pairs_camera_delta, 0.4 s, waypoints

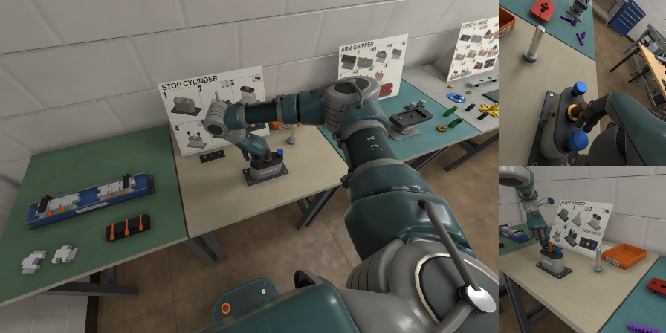R 18 -32 690, 0 58 82, 100 -2 1, 33, tips 15 22 125, 24 70 126, 6 71 125, -10 40 66, -21 39 59. Base. Head -20 55. Camera 671, 0 -57 -82

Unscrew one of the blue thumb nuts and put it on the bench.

position x=+0 y=+1 z=+1 rotation rx=-0.2 ry=+0.0 rz=+0.0 grip=-6 thumb thumb_x=+0 thumb_y=+5 thumb_z=+0 index index_x=+0 index_y=-4 index_z=+0 middle middle_x=+0 middle_y=-3 middle_z=+0 ring ring_x=+0 ring_y=+0 ring_z=-1 little little_x=+0 little_y=+0 little_z=+0 | base forward=+0 left=-1 turn_left=+0.0
